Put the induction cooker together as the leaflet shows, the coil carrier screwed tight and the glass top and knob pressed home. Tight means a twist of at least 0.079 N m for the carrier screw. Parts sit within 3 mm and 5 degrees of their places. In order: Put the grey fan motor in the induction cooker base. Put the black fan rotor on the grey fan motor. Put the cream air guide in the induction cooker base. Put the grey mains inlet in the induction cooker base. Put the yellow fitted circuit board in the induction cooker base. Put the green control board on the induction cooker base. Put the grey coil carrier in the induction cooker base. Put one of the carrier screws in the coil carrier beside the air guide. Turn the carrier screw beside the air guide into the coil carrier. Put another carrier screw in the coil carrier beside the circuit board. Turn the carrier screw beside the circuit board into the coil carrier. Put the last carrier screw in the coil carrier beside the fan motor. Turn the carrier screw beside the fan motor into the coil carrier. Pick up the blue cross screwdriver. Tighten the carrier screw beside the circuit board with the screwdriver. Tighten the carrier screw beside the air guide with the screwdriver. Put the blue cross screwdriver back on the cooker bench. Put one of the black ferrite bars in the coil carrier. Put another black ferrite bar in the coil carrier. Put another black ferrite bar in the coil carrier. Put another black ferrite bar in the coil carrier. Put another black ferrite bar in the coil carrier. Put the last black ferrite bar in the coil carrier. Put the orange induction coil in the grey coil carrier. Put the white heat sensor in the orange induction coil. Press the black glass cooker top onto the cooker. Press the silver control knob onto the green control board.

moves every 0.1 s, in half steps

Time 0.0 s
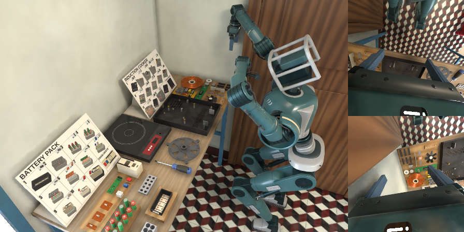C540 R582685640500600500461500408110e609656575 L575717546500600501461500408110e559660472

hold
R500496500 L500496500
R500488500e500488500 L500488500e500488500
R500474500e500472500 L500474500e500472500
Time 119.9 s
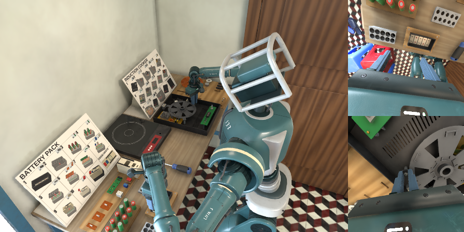C540 R519754586500600499434500425013e592690571 L474726396500600500539500592080e498683326

R500500500500398500500
R500500500500436500500
R500500500500476500500
hold
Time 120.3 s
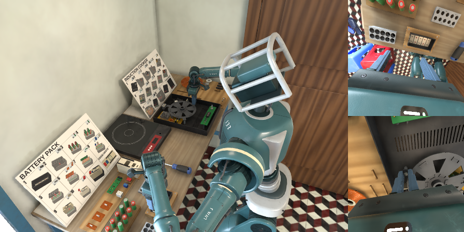C540 R519754586500600499468499405013e592690571 L474726396500600500539500592080e498683326

R500500500500500500487
hold
hold
hold
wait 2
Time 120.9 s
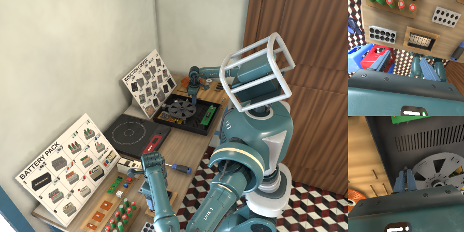C540 R519754586500600499468499405007e592690571 L474726396500600500539500592080e498683326

R500500500500546500500
R500500500500594500500
R500500500500610500500
R500500500500610500500
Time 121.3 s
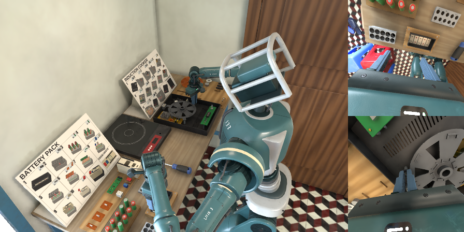C540 R519754586500600499423500436007e592691571 L474726396500600500539500592080e498683326

R500500500500610500500
R500500500500610500500
R500498500500610500500e502496500
R500498500500610500500
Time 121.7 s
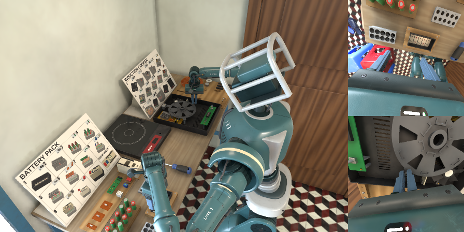C540 R519754586500600499401500514007e592691571 L474726396500600500539500592080e498683326

R500498500500610500500
R500498500500612500500
R500498500500610500500
R500498500500610500500
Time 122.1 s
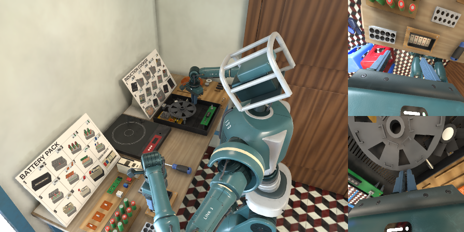C540 R519754586500600499444501583007e592691571 L474726396500600500539500592080e498683326

R500498500500610500500
R500498500500610500500
R500498500500610500500
R500498500500612500500e500492502
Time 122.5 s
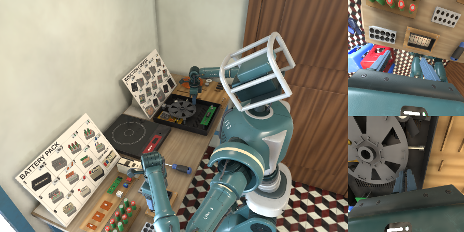C540 R519754586500600499524501597008e592692571 L474726396500600500539500592080e498683326

R500498500500612500500
R500498500500612500500
R500498500500610500500
R500498500500610500500
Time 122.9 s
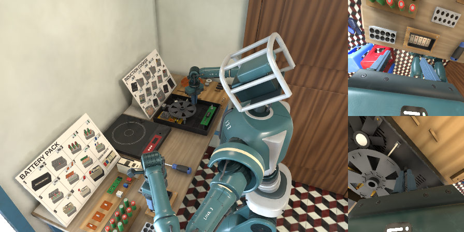C540 R519754586500600499588500547008e592691571 L474726396500600500539500592080e498683326

R500498500500610500500
R500498500500612500500
R500498500500610500500
R500498500500610500500
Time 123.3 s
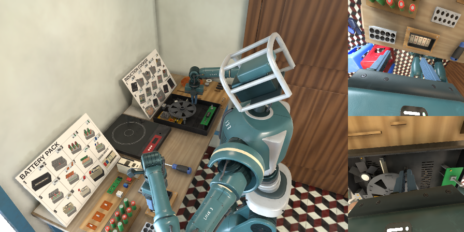C540 R519754586500600499594500466008e592692571 L474726396500600500539500592080e498683326

R500498500500612500500
R500498500500612500500
R500498500500610500500
R500498500500602500514
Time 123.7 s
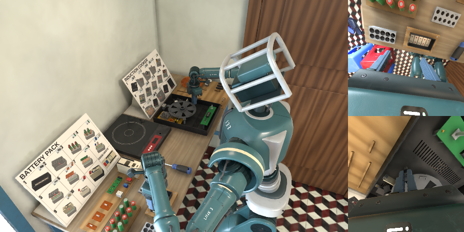C540 R519754586500600499538499407008e592693571 L474726396500600500539500592080e498683326

R500498500500564500505
R500500498500516500500
R500502498500458500500
R500502500500412500500
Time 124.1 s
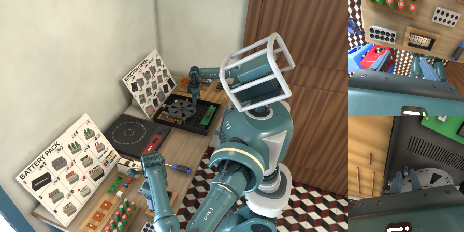C540 R519754586500600500524500403022e592693571 L474726396500600500539500592080e498683326

R500500500500392500500
R500498500500390500500e500488502
R500500500500390500500
R500500502500390500500
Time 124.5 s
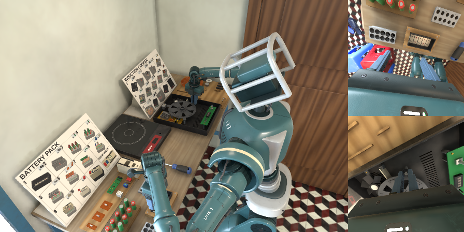C540 R519754586500600499587500451013e592692571 L474726396500600500539500592080e498683326

R502500500500388500500
R500500500500390500500
R500500500500390500500
R500500500500390500500
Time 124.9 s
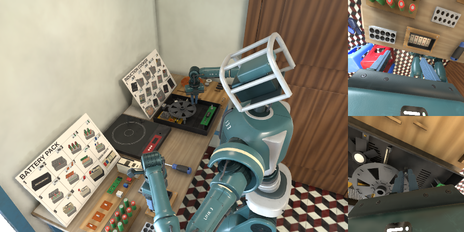C540 R519754586500600499595500532013e592692571 L474726396500600500539500592080e498683326

R500500500500390500500
R500500500500390500500
R500500500500388500500
R500500500500388502500
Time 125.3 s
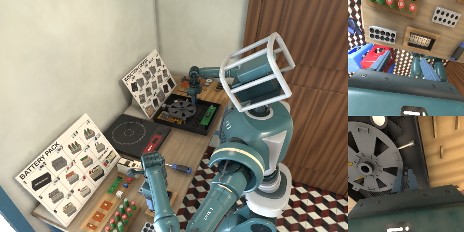C540 R519754586501600499539500592013e592692571 L474726396500600500539500592080e498683326

R500500500500390502500
R500500500500390500500
R500500500500390500500
R500500500500390500500
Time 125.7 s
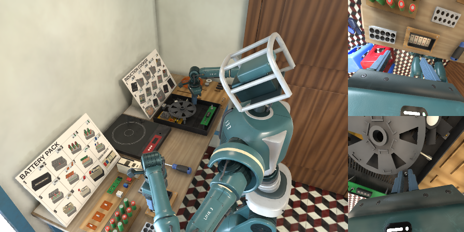C540 R519754586500600499458501591013e592691571 L474726396500600500539500592080e498683326

R500500500500390500500e498494500
R500500500500390500500
R500500500500390500500
R502502500500390500500
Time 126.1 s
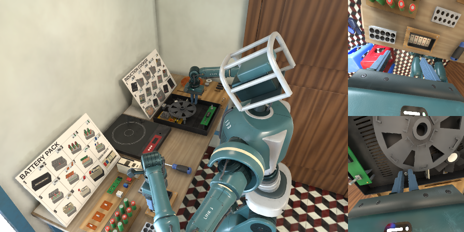C540 R519754586500600499405500530013e592691571 L474726396500600500539500592080e498683326

R500500500500388500500
R500500500500388500500
R500500500500390500500
R500500500500390500500
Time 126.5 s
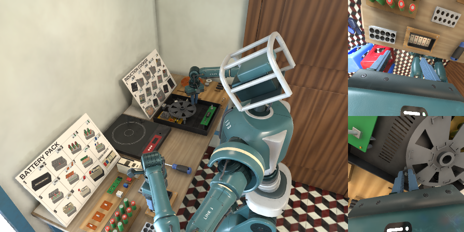C540 R519754586500600499414500449013e592691571 L474726396500600500539500592080e498683326

R500500500500390500500
R500500500500398500500
R500500500500436500500
hold
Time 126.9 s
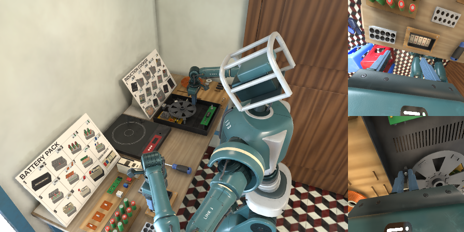C540 R519754586500600499466499406013e592690571 L474726396500600500539500592080e498683326

R500500500500496500500
R500500500500500500487
hold
hold
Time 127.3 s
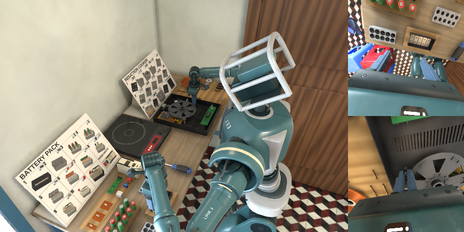C540 R519754586500600499467499405008e592691571 L474726396500600500539500592080e498683326

hold
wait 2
R500500500502544500500
R500500500502590500500e500492502
R500500500500606500500
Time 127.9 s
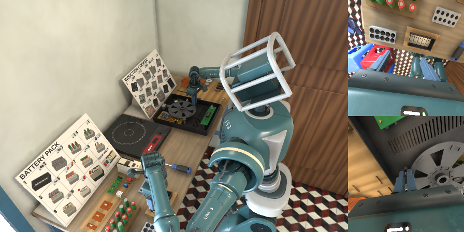C540 R519754586500600500439500421008e592690571 L474726396500600500539500592080e498683326

R500500500500606500500
R500500500500608500500
R500500500500608500500
R500500500500608500500
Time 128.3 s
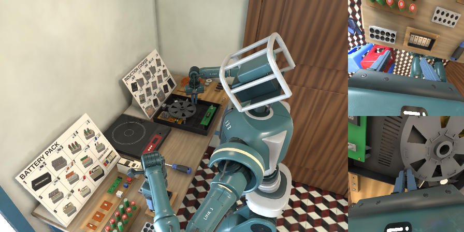C540 R519754586500600499400500490008e592690571 L474726396500600500539500592080e498683326

R500498500500608500500
R500498500500606500500
R500498500500606500500
R500498500500608500500
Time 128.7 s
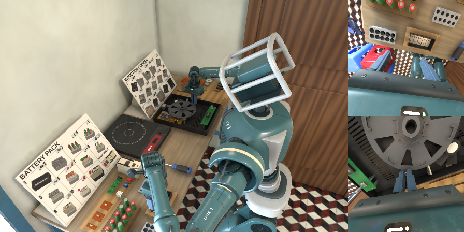C540 R519754586500600499424501565008e592691571 L474726396500600500539500592080e498683326

R500498500500608500500
R500498500500608500500
R500498500502608500500
R500498500502606500500
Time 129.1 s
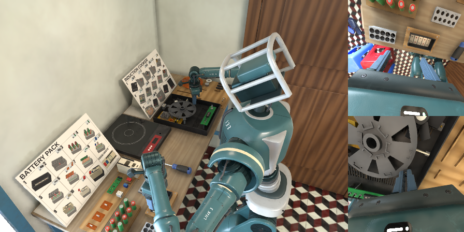C540 R519754586500600499496501600008e592692571 L474726396500600500539500592080e498683326

R500498500500606500500
R500498500500606500500e500496500
R500498500500608500500
R500498500500608500500
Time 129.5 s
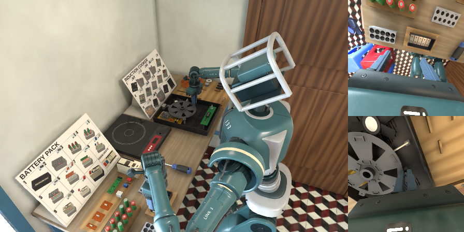C540 R519754586500600499569500572008e592691571 L474726396500600500539500592080e498683326

R500498500500608500500
R500498500500608500500
R500498500500608500500
R500498500500608500500
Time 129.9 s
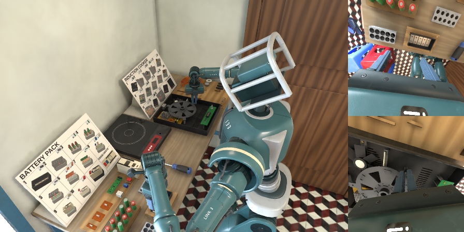C540 R519754586500600499600500500008e592692571 L474726396500600500539500592080e498683326

R500498500500608500500
R500498500500608500500
R500498498500600500500
R500500498500564500500e498492502
